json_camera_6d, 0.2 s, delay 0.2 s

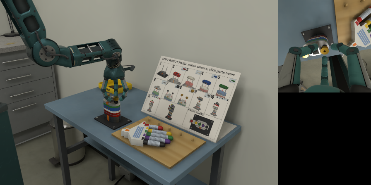R -106 19 1163, 1 93 37, 2 37 -93, 42, tips 0 -29 152, 25 14 152, -25 15 153. Base. Camera 590, -1 -93 -38
{"arm": {"position": [-0.106, 0.019, 1.163], "rotation": [1.000, -0.020, 0.017, 0.023, 0.370, -0.929], "gripper": 0.042, "thumb": [0.000, -0.029, 0.152], "index": [0.025, 0.014, 0.152], "middle": [-0.025, 0.015, 0.153]}, "base": [0.000, 0.000, 0.000]}

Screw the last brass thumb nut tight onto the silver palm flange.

{"arm": {"position": [-0.105, 0.019, 1.164], "rotation": [0.575, -0.310, 0.757, 0.818, 0.209, -0.535], "gripper": 0.041, "thumb": [0.000, -0.029, 0.152], "index": [0.025, 0.014, 0.152], "middle": [-0.025, 0.014, 0.153]}, "base": [0.000, 0.000, 0.000]}
